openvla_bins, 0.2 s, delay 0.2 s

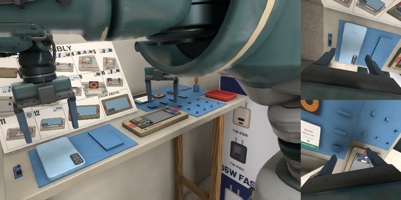R 45 -7 726, 7 95 31, 93 5 -36, 90. L -231 71 460, 6 95 31, 79 -23 56, 92. Base. Camera 271, -6 -95 -31

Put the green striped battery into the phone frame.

121 126 137 126 102 119 209 128 128 128 128 128 128 212 128 128 128
